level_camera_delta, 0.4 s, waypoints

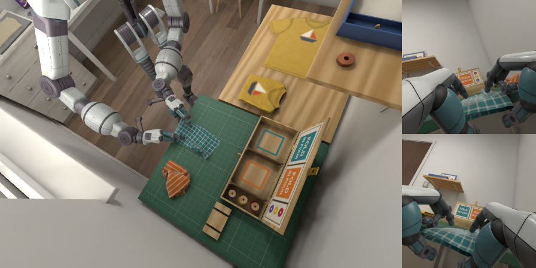R -270 875 305, 81 58 3, 56 -76 -32, 46, tips 21 12 153, 22 104 155, 8 54 92. L -230 873 372, 40 59 -71, -56 76 32, 47, tips 21 -12 153, 21 -104 155, 8 -54 93. Base. Camera 1666, -16 93 33, 99 17 0

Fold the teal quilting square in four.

R500494499501500499489t500507500i500492500m500500502 L501493499500500500491t500494500i500506500m501499500 B500500500
